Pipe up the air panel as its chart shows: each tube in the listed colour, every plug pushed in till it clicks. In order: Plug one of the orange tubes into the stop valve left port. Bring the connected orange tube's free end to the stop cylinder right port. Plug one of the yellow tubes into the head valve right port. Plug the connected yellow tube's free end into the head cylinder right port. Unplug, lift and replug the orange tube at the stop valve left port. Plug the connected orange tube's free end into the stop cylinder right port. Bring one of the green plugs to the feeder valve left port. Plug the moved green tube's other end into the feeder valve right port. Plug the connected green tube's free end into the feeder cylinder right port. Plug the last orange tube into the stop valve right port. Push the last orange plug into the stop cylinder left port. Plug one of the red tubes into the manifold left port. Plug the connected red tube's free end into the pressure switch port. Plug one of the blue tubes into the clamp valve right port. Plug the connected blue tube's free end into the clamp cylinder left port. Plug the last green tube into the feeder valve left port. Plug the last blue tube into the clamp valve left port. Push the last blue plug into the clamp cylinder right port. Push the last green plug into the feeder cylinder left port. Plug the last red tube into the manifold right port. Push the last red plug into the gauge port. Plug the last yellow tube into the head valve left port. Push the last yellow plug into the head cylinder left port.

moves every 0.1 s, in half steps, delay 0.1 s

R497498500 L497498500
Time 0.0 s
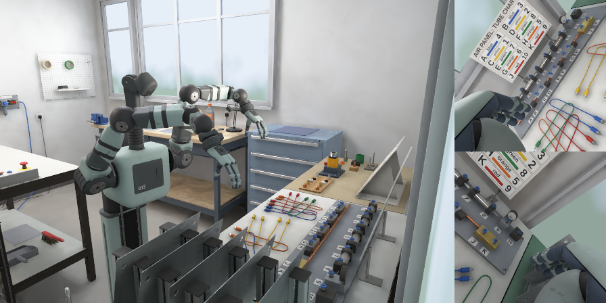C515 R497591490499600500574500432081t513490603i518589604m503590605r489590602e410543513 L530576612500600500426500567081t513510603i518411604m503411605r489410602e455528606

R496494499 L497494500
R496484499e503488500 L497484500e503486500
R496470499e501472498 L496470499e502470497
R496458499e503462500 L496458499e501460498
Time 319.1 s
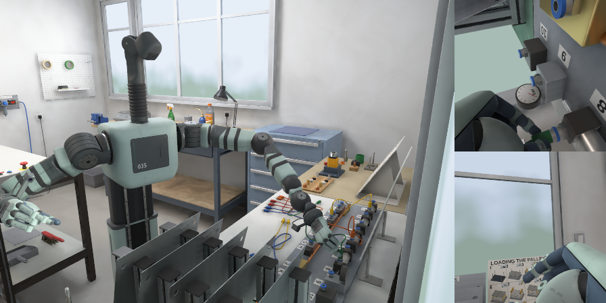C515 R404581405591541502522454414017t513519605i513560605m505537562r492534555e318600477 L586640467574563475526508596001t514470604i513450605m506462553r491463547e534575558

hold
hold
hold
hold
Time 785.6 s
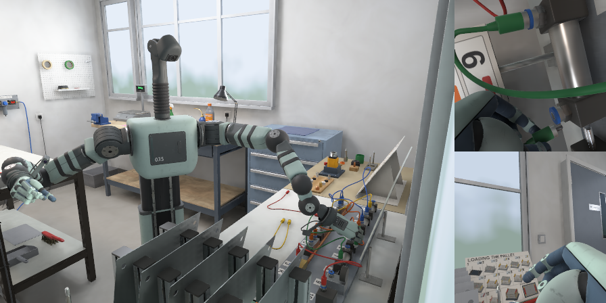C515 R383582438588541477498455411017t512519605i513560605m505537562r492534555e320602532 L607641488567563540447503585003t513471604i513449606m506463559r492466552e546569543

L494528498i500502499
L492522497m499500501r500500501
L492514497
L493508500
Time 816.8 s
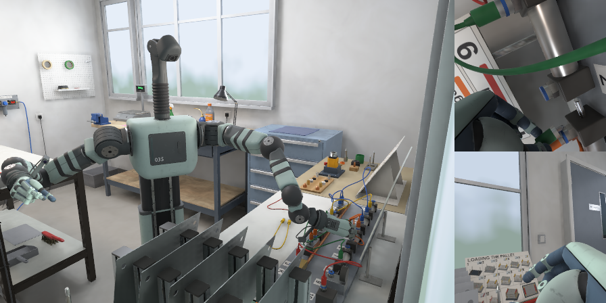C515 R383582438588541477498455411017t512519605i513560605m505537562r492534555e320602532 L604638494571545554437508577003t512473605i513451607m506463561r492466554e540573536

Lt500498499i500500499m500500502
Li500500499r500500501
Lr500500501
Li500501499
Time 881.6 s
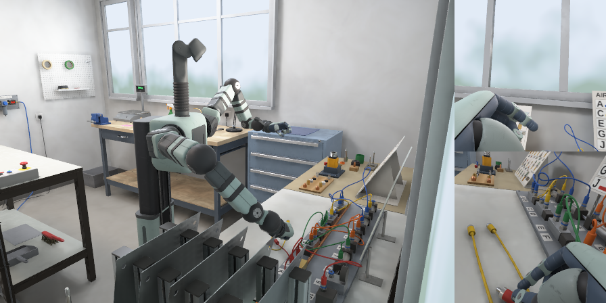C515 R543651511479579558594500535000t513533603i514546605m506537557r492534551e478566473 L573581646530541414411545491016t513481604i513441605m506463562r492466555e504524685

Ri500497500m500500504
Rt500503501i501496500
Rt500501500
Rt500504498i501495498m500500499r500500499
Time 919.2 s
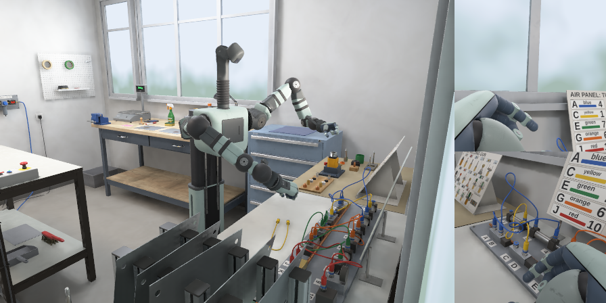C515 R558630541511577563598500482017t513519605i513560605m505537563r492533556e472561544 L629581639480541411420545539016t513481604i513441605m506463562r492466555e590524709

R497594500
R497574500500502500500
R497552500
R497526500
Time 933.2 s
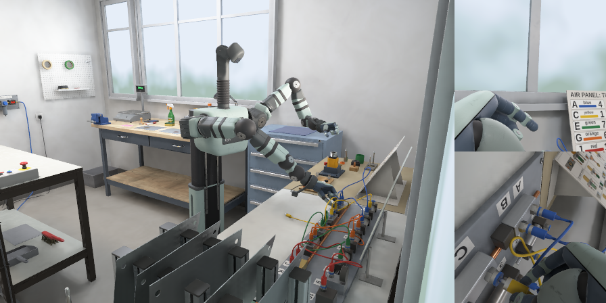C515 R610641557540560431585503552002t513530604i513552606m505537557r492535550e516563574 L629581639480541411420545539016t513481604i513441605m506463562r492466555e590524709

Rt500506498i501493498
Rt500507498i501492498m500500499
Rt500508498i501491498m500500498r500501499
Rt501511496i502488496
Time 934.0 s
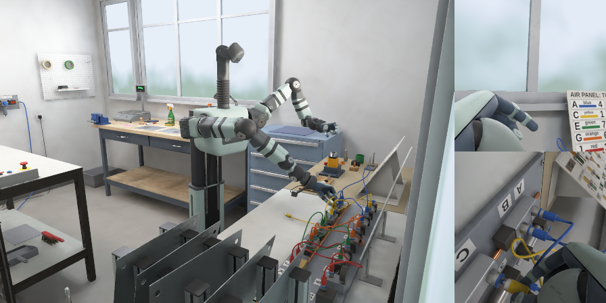C515 R609642557540560431585503552001t512531604i513551605m506537555r492535549e516563574 L629581639480541411420545539016t513481604i513441605m506463562r492466555e590524709

Rr500501498
Rm500500499
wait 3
R494504498501500498500
R492508497502500497500
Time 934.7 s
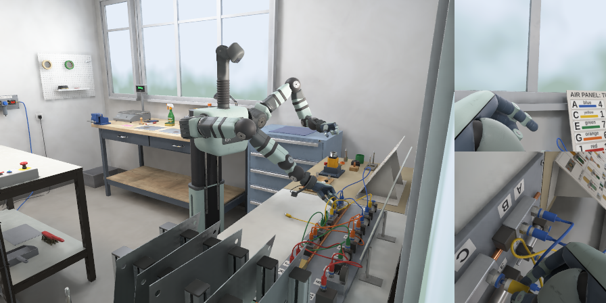C515 R609642557540560431585503552001t512531604i513551605m506538553r492536547e516563574 L629581639480541411420545539016t513481604i513441605m506463562r492466555e590524709

R492510497504500495500
R492512497
R494512495
R494510495500500500500
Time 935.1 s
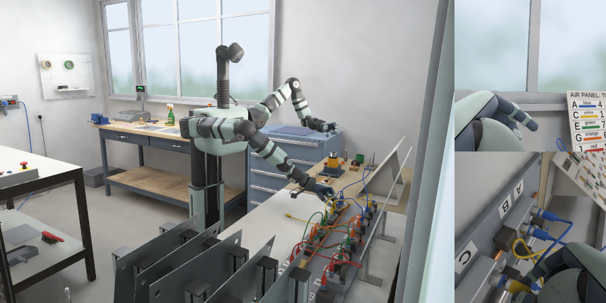C515 R609643557542560432585499552001t512531604i513551605m506538553r492536547e515564573 L629581639480541411420545539016t513481604i513441605m506463562r492466555e590524709

hold
hold
hold
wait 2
R494512498502500501500
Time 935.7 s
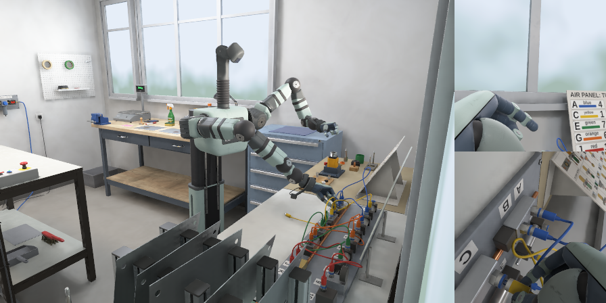C515 R609643557543559432585498552001t512531604i513551605m506538553r492536547e515564573 L629581639480541411420545539016t513481604i513441605m506463562r492466555e591524709

R494516495504500498500
R494520495502500497500
R492522497502500497500
R492522497
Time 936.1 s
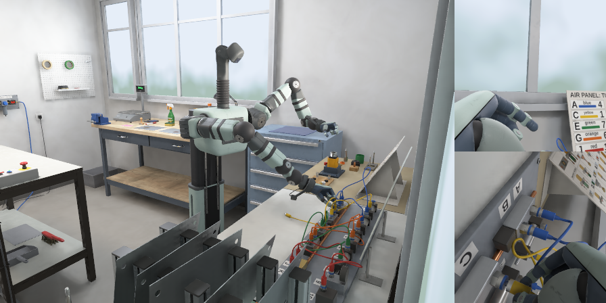C515 R609643557545559433585495552000t510532604i513551606m506538553r492536547e515566572 L629581639480541411420545539016t513481604i513441605m506463562r492466555e591524709

hold
hold
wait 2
R494506498
R496500499t505519492i504479491m500500502r500499502
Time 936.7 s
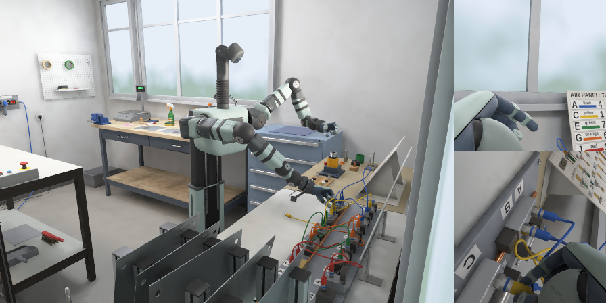C515 R609644557546559433585494552000t510532604i513551606m506538553r492536547e515566572 L629581639480541411420545539016t513481604i513441605m506463562r492466555e591524709

R496500499t503501498i501495497m500499506r500498505
R494498501t502489501i500507500m500499505
R490492507t502487501i500508500m500499507r500499505
R485482516t502487501i500508500r500499505
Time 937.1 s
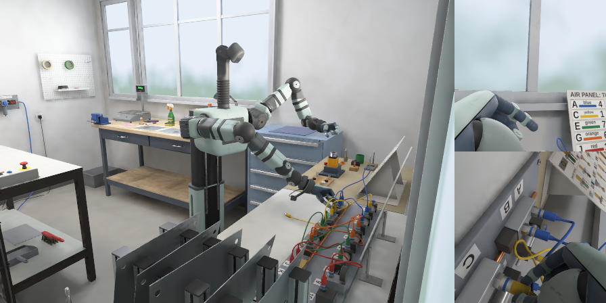C515 R609644557545560434585494552003t512529604i513553605m506537557r492534551e515566572 L630581639480541411420545539016t513481604i513441605m506463562r492466555e590524709

R477462527t501494500
R467446533503500500500t500499500i500501500e484446488
R458430526513506493500e465438473
R452420514525510487500e452440464
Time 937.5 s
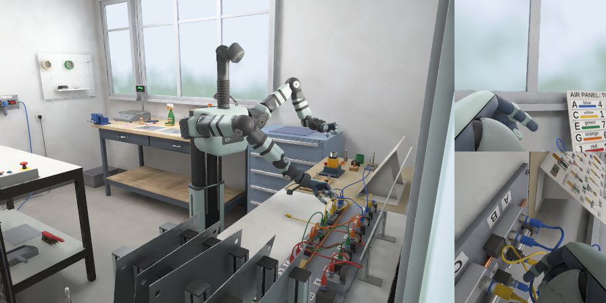C515 R604637562545560434585494552018t513518604i513560605m506536562r492533556e513556570 L629581639480541411420545539016t513481604i513441605m506463562r492466555e590524709

R451416505531512483500e442444461
R450414500532512481500e436450461
R448414498532512481500e432454463
R447416497531512483500e428460465
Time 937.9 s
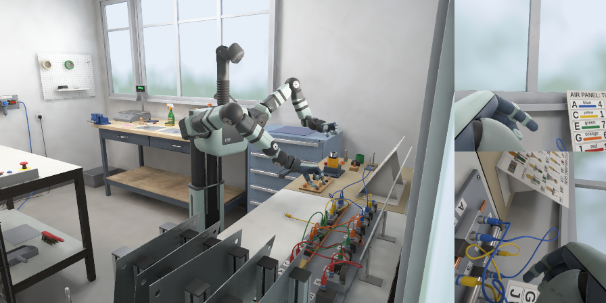C515 R594620564547568443587474541017t513519605i513560605m506536562r492533556e500543562 L629581639480541411420545539016t513481604i513441605m506463562r492466555e590524709

R442422493531512483500
R435426486531512483500
R430434479531512483500
R424444475532512481500
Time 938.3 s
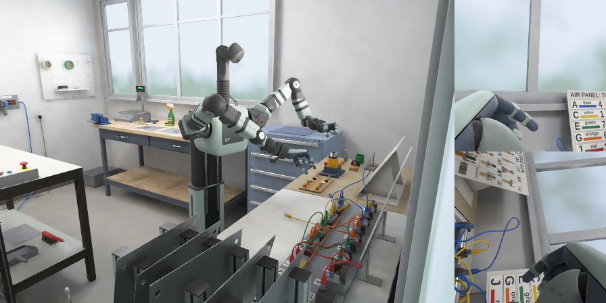C515 R582603563551573455586455524017t513519605i513560605m506536562r492533556e482535555 L630581639480541411420545539016t513481604i513441605m506463562r492466555e590524709

R419454468532512481500
R415464463531512483500
R413474459531512483500
R412482458531510483500e380546486
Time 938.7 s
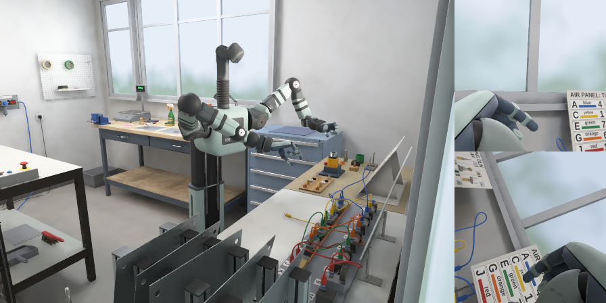C515 R563592556559575470579439501017t513519605i513560605m506536562r492533556e452536548 L629581639480541411420545539016t513481604i513441605m506463562r492466555e590524709

R411488455531512483500e376556494
R410490454531512483500e381556507
R410490454531512483500e383558521
R411492452531512483500
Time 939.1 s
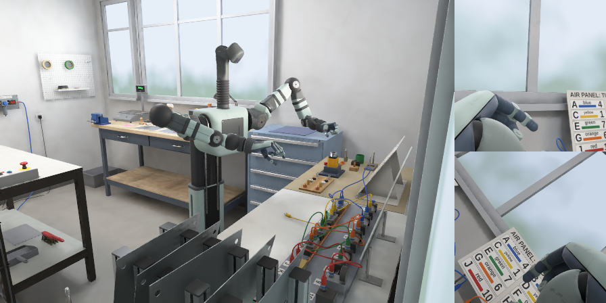C515 R546589548565573480571432482017t513519605i513560605m506536562r492533556e432545548 L629581639480541411420545539016t513481604i513441605m506463562r492466555e591524709

R412492453531512483500
R411492455531512483500
R410492456531512483500
R411492455533512483500
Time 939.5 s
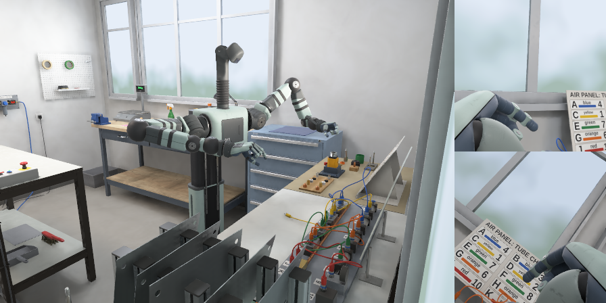C515 R528587538573567490559430460017t513519605i513560605m506536562r492533556e407562558 L629581639480541411420545539016t513481604i513441605m506463562r492466555e591525709

R411492455533514483500
R413492456531514483500
R412492458531512483500
R412492458531512483500
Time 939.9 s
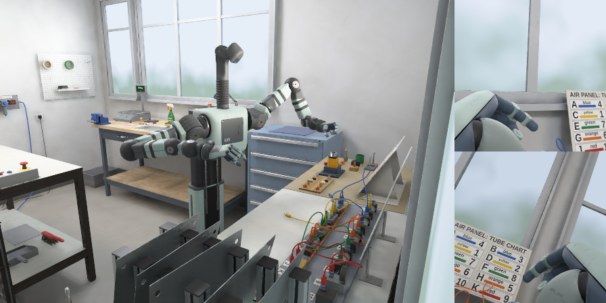C515 R509585529582558498544435438017t513519605i513560605m506536562r492533556e396586574 L629581639480541411420545539016t513481604i513441605m506463562r492466555e591525709

R412492458531512483500
R414490457531512483500
R422492461529512485500
R436494469523508487500
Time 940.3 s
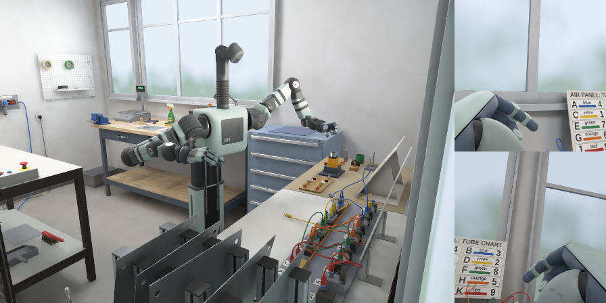C515 R490583519588547503530447421017t513519605i513560605m506536562r492533556e392594585 L629581639480541411420545539016t513481604i513441605m506463562r492466555e591525709

R462496484513504493500
hold
hold
hold
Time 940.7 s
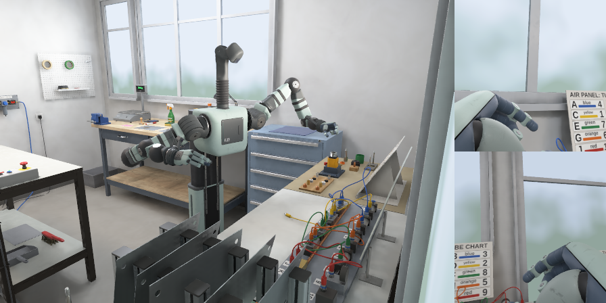C515 R482582515591541504524455414017t513519605i513560605m506536562r492533556e392596587 L629581639480541411420545539016t513481604i513441605m506463562r492466555e591525709

hold
hold
R500498503
hold
hold
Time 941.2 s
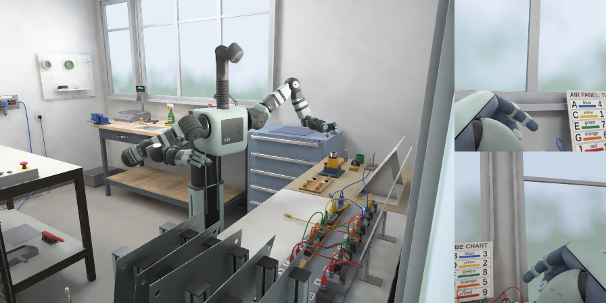C515 R482582515591541504524455414017t513519605i513560605m506536562r492533556e392595587 L629581639480541411420545539016t513481604i513441605m506463562r492466555e591525709

hold
B501497496
R499500502 B504490483
B508480465
B512471450
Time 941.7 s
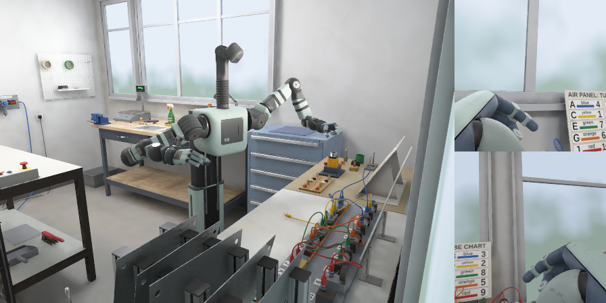C515 R479581515591541502522455414017t513519605i513560605m506536562r492533556e389595588 L628581635478541411420545540016t513481604i513441605m506463562r492466555e591525705

B514465441
B514464438
B513466442
B511471451
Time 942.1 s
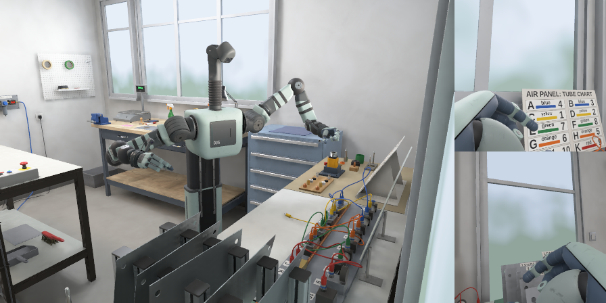C515 R441583501590541485505455411017t513519605i513560605m506536562r492533556e365596593 L610581591462542417430545555016t513481604i513441605m506463562r492466555e587525665

B508480466
B504491484
hold
hold
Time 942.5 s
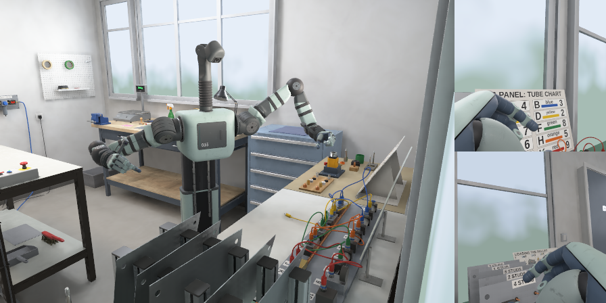C515 R422582499589540477497455411017t513519605i513560605m506536562r492533556e358596596 L599581575455542421435546561016t513481604i513441605m506463562r492466555e584525654

hold
hold
hold
hold
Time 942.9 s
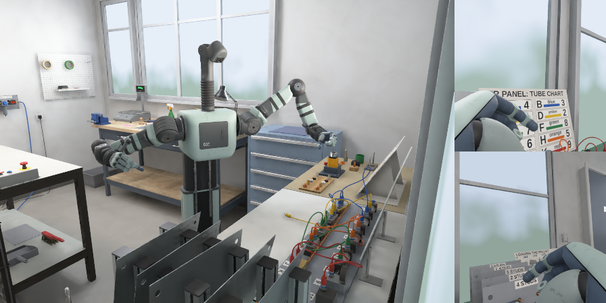C515 R425582501588541477498455411017t513519605i513560605m506536562r492533556e359595596 L601581576455541421434545560016t513481604i513441605m506463562r492466555e584525654

hold
hold
hold
L496516502504510495500
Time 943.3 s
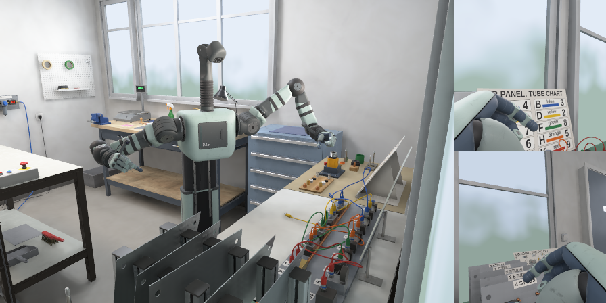C515 R424582500588541477498455411017t513519605i513560605m506536562r492533556e359595596 L601581576455541421435545560016t513481604i513441605m506463562r492466555e584525654

L490534497507522490500
L482544491508530489500
L477546487508532489500
L475546486510532487500
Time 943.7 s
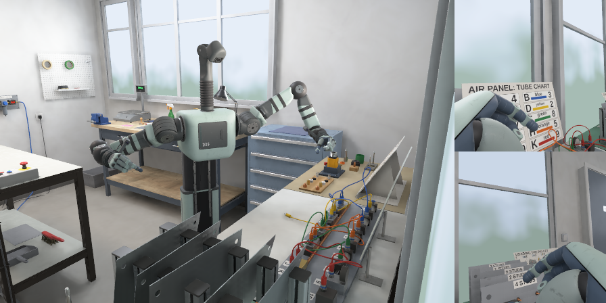C515 R424582500588541477498455411017t513519605i513560605m506536562r492533556e359595596 L598589574446549431449546573016t513481604i513441605m506463562r492466555e589531650

L475544486510532487500
L475544486511532488500
L474544485510532487500
L474544485510532487500
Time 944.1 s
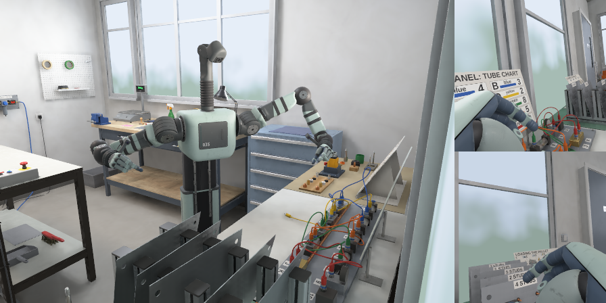C515 R424582500588541477498455411017t513519605i513560605m506536562r492533556e359596596 L593598572437557448470544585016t513481604i513441605m506463562r492466555e591535646

L474546485510532487500
L472546484510532487500
L472546484510532487500
L472544484510534487500
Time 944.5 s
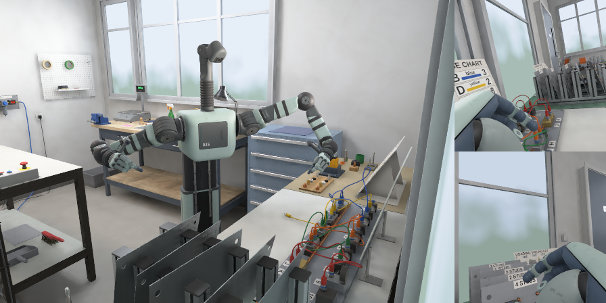C515 R424582500588541477498455411017t513519605i513560605m506536562r492533556e359596596 L587609569433567468495539592016t513481604i513441605m506463562r492466555e593541637

L472544484510534487500
L474546485510532487500
L473546487510532487500
L473546487510532487500
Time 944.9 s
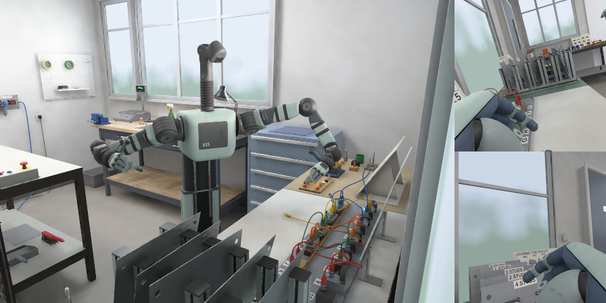C515 R424582500588541477498455411017t513519605i513560605m506536562r492533556e359596596 L582619565434575491522531592016t513481604i513441605m506463562r492466555e593547626

L474548485510532487500
L477550487510532487500
L478550489510532487500
L480550490510532487500
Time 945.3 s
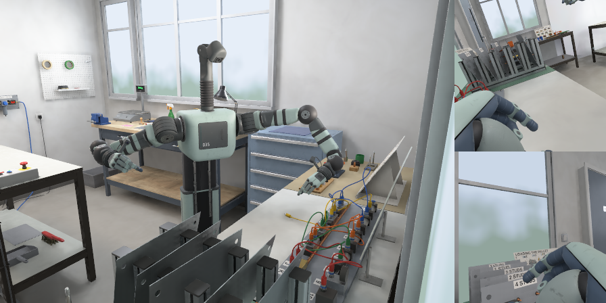C515 R424582500588541477498455411017t513519605i513560605m506536562r492533556e359596596 L577630563442581512547521586016t513481604i513441605m506463562r492466555e591554614

L480552493510532487500
L484552495510532487500
L488552496510530487500
L492550497507528488500
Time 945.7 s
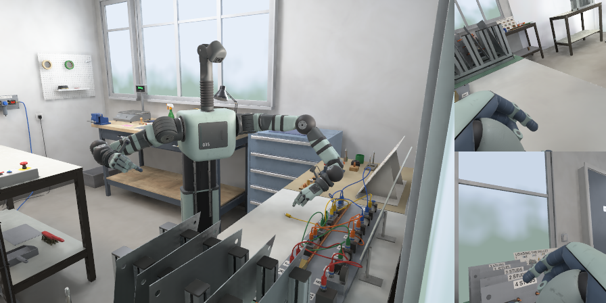C515 R424582500588541477498455411017t513519605i513560605m506536562r492533556e359596596 L573642561456584532568509572016t513481604i513441605m506463562r492466555e587565604

L494542498506524489500
L496524502504514495500
L500506503501504498500
L500498503
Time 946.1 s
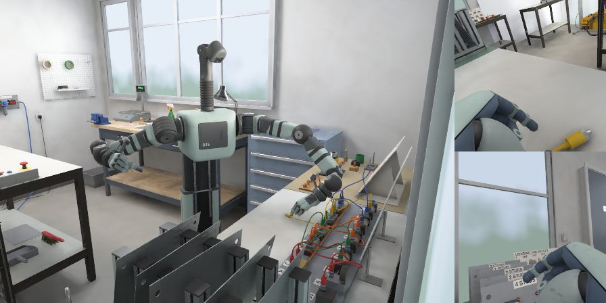C515 R424582500588541477498455411017t513519605i513560605m506536562r492533556e359596596 L572651560468585542580500560016t513481604i513441605m506463562r492466555e583574600

hold
L496500505t500498500i500502500
L488504519500502500500t500496499i500504499
L479510534t501487497i501512497m500500499r500500499
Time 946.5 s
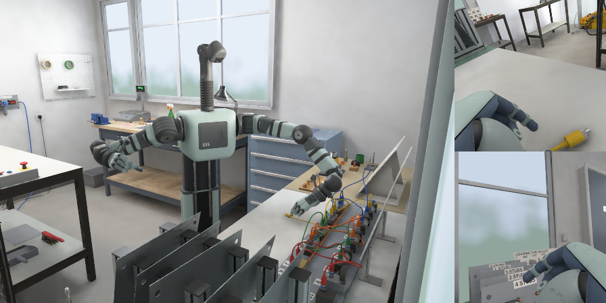C515 R424582500588541477498455411017t513519605i513560605m506536562r492533556e359596596 L572651561468585542580500560016t513481604i513441605m506463562r492466555e583574600

L478520539t500499500i500501500m500500501r500500501
L482526534t501493498i501507498m500500499r500500499
L489526522500498500500t499505502i499495502m500500501r500500501
L496520509i499496501
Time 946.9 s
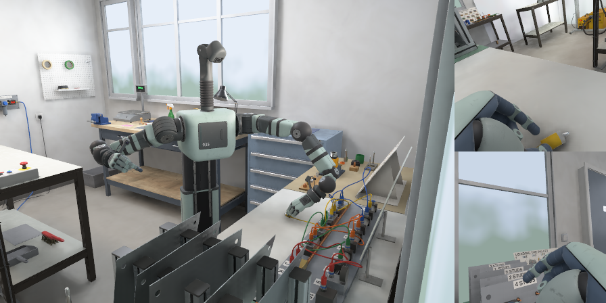C515 R424582500588541477498455411017t513519605i513560605m506536562r492533556e359596596 L568655567469585543581500559006t513474603i513447604m506463562r492466555e581570596

L499510504
Lt500502500
L500502503t499502500
Lt499503500
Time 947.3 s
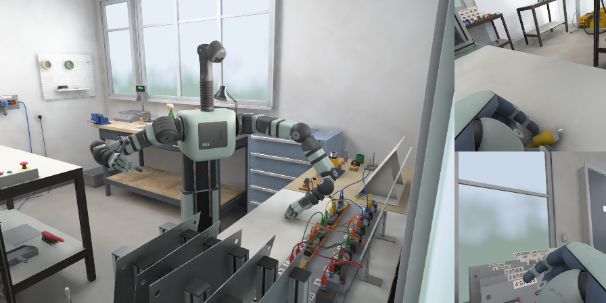C515 R424582500588541477498455411017t513519605i513560605m506536562r492533556e359596596 L567658568468585543580500560010t514477604i513444605m506463563r492466556e580571596

hold
L502504504t499500500i500501500
L502506504t499496500i500504500
L504510505
L504510505500500500500i500505500
Lt498496500i500505500
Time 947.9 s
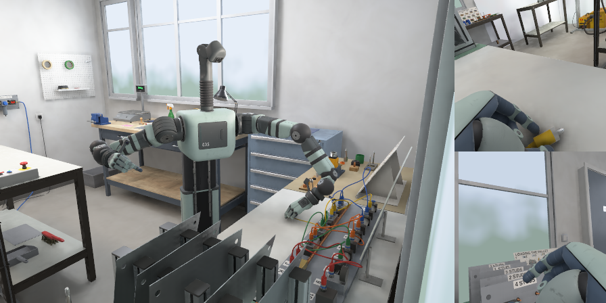C515 R424582500588541477498455411017t513519605i513560605m506536562r492533556e359596596 L567658568468585542580500560009t514476604i513445606m506463562r492466556e580572596

Lt498496500i500506500
Lt498496500i500507499
Lt498495500i500508499
Lt499495500i501509499
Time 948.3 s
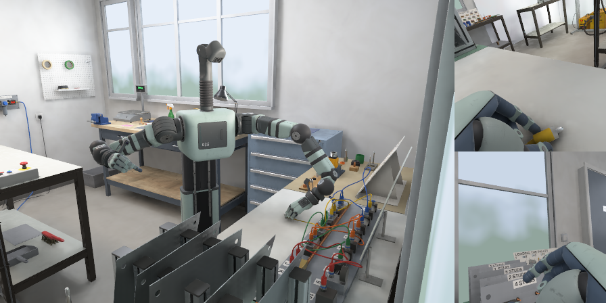C515 R424582500588541477498455411017t513519605i513560605m506536562r492533556e359596596 L567657567468585542580501560005t514472605i513446606m506463563r492466556e581572597

L504512508t499497499i501506498
Lt499490496i501513495m500500498r500500498
Lt500484493i503519492m500500497
Lt500483493i503519492r500500497
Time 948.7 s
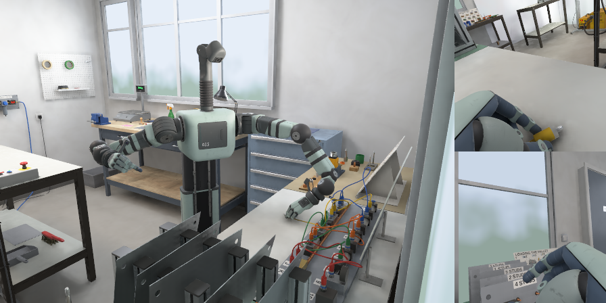C515 R424582500588541477498455411017t513519605i513560605m506536562r492533556e359596596 L567658567468585542580501560002t515471605i514449606m506463562r492466555e581572597

Lm500500497
Lm500500497r500500498
Li498520492r500500498
Lt499487495i498519492m500500497r500500498
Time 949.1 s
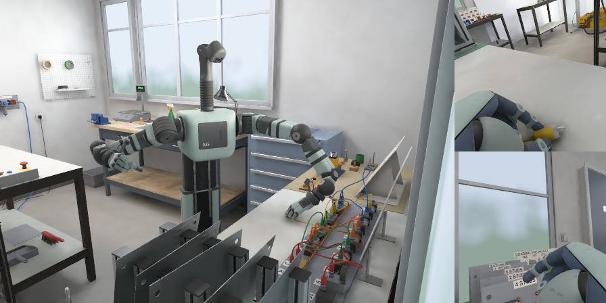C515 R424582500588541477498455411017t513519605i513560605m506536562r492533556e359596596 L568658568468585542580500560000t516469604i518449606m506463558r492466552e581572597

Lt499489496i499517494r500500498
Li502514495m500500498r500500498
Lt500489497i502512496m500500498r500500498
Lt500490497i502511496m500500498r500499498
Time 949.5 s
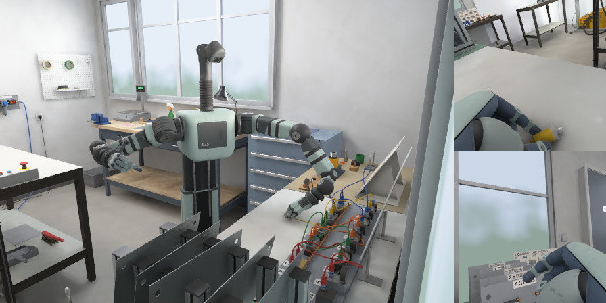C515 R424582500588541477498455411017t513519605i513560605m506536562r492533556e359596596 L567658568468585542580501559002t514471604i513450606m506463555r492466550e581572597

Lt499490497
Lm500499499r500499499
Li500511497r500499499
Lt498491498i500510497m500499499
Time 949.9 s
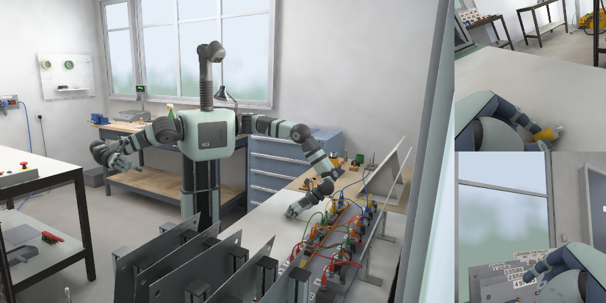C515 R424582500588541477498455411017t513519605i513560605m506536562r492533556e359596596 L567658568468585542580501560002t515471604i514450606m506462553r492465548e581572597

Lr500499499
L505508504t499491497
L505504504
L503502502
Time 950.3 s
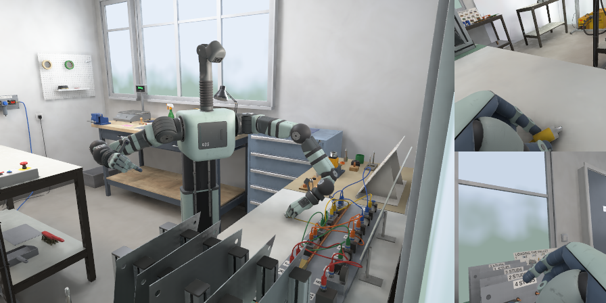C515 R424582500588541477498455411017t513519605i513560605m506536562r492533556e359596596 L567658568468585542580501559003t514471605i513450606m506462552r492464547e581572597

L502500504
L502498504
L500494503
L500490503t499494498i501507498m500500501
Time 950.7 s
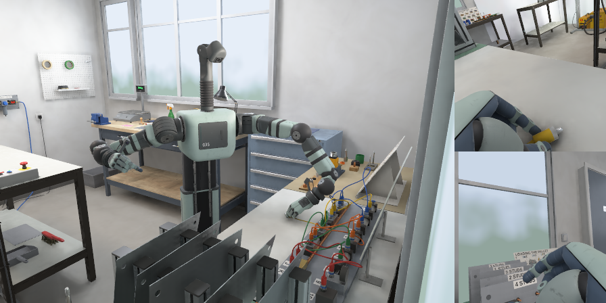C515 R424582500588541477498455411017t513519605i513560605m506536562r492533556e359596596 L568657568468585542580500560003t513471604i513450606m506462552r492464547e581571596

L500486503t500495499i501505499m500501502r500500502
Lm500501503r500501503
Lm500501503
Li501506498r500501502
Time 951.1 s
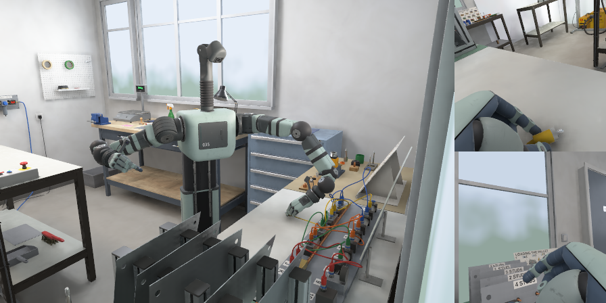C515 R424582500588541477498455411017t513519605i513560605m506536562r492533556e359596596 L568655568468585542580500560003t513472605i513449606m506463555r492465549e580569596

hold
hold
hold
hold
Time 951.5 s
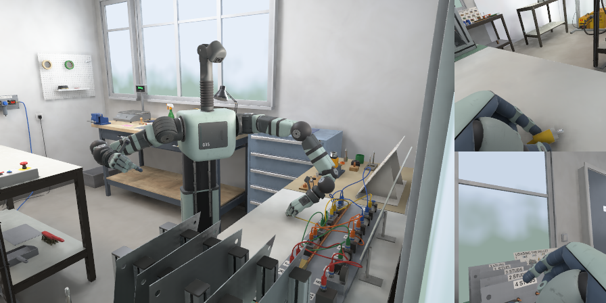C515 R424582500588541477498455411017t513519605i513560605m506536562r492533556e359596596 L568655568468585542580500560003t512472605i513449606m506463556r492465550e580569596

L498500503
hold
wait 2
L502482501
L503464500t501493498m500500501
